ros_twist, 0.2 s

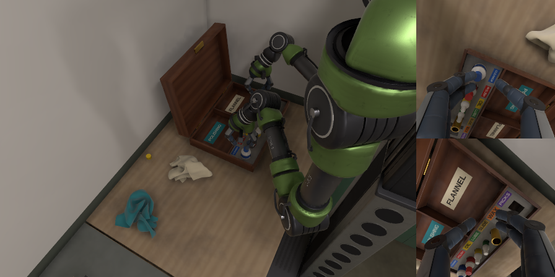R 411 -300 119, -1 0 -100, -77 -64 0, 34, tips 0 -26 145, 12 25 146, -12 25 147. L 352 -16 115, -4 -2 -100, 95 30 -4, 32, tips 0 25 145, 12 -24 146, -12 -24 147. Base. Camera 114 593 983, 33 -52 -79, -87 -49 -3

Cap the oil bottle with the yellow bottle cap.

right_twist: {linear: {x: 0.000, y: 0.000, z: 0.000}, angular: {x: 0.00, y: 0.00, z: 0.00}}
right_gripper: {position: 0.034}
right_thumb: {thumb_x: 0.000, thumb_y: 0.000, thumb_z: 0.000}
right_index: {index_x: 0.000, index_y: 0.000, index_z: 0.000}
right_middle: {middle_x: 0.000, middle_y: 0.000, middle_z: 0.000}
left_twist: {linear: {x: 0.132, y: 0.109, z: 0.007}, angular: {x: 0.04, y: -0.07, z: 0.34}}
left_gripper: {position: 0.032}
left_thumb: {thumb_x: 0.000, thumb_y: 0.000, thumb_z: 0.000}
left_index: {index_x: 0.000, index_y: 0.000, index_z: 0.000}
left_middle: {middle_x: 0.000, middle_y: 0.000, middle_z: 0.000}
cmd_vel: {linear: {x: 0.000, y: 0.000}, angular: {z: 0.00}}
